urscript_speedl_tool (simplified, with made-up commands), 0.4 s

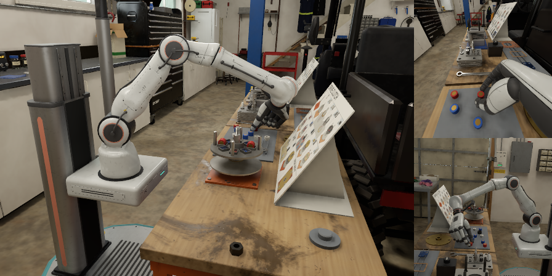R 226 397 1295, -46 83 32, 57 0 82, 12, tips 21 42 176, 22 89 178, 9 62 105, -14 57 94, -30 56 85. Base. Camera 419, 0 33 94, 100 -1 0

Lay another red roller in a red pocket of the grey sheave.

speedl(in_tool([0.000, 0.000, 0.000, 0.00, 0.00, 0.00]), a=5)
rq_move(255)
set_thumb([0.000, 0.006, -0.002])
set_index([0.003, -0.011, -0.004])
set_middle([0.000, 0.000, 0.000])
set_ring([0.000, 0.000, 0.000])
set_little([0.000, 0.000, 0.000])
set_base([0.000, 0.000, 0.000])
